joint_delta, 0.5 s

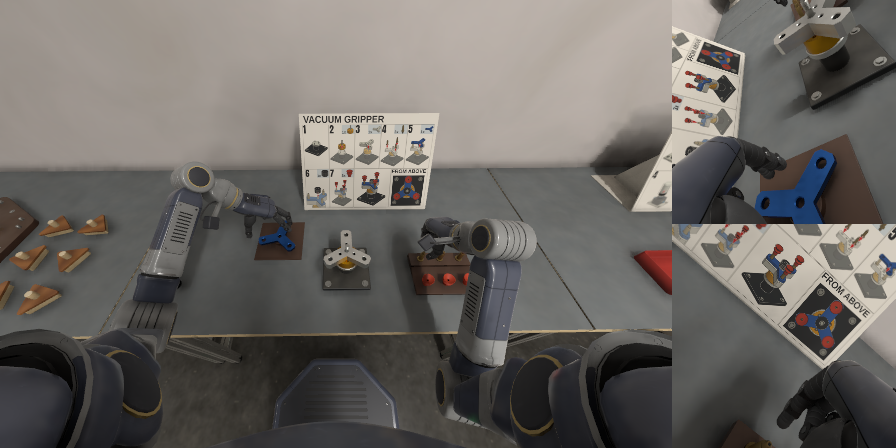R joints 35 13 -23 124 14 -99 -8, 423 -242 80, 0 0 -100, 100 8 0, 16, tips 15 25 124, 15 68 125, 6 44 74, -10 40 66, -21 39 59. L joints 45 45 -48 84 68 -95 -57, 495 196 61, 0 0 -100, -26 97 0, 96, tips 15 10 124, 23 -103 125, 6 -103 126, -10 -40 66, -22 -39 60. Torso joints 556. Base. Head 0 52. Camera 108 0 590, 61 0 -79, 0 -100 0

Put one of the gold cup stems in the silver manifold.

R506445500474482571458501t500500500i500500500m500500500r500500500l501500500 Lt500500500i500500500m500499500r500500500l500500500 B500500500
